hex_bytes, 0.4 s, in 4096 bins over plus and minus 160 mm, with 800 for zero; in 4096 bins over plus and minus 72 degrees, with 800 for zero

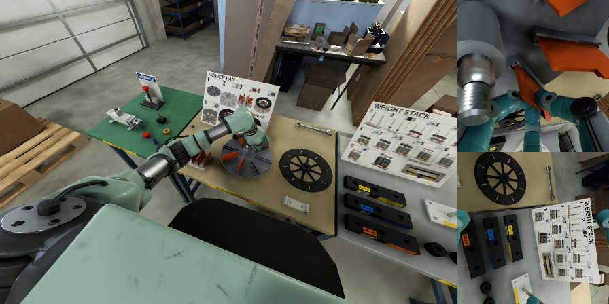R 546 232 135, -4 74 67, 85 -33 42, 142, tips 0 -82 147, 71 41 147, -71 41 147. L 163 581 490, 47 86 19, -36 -1 93, 0, tips 0 10 147, 5 -4 146, -6 -4 146. Base. Head 19 52. Camera 676, 0 79 61, 100 0 0

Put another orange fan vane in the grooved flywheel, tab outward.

8008008008008008000008008008008008008008008008007FD7EC7FE800800800FFF8009508DA8E97058E770C70F8E8800800800800800
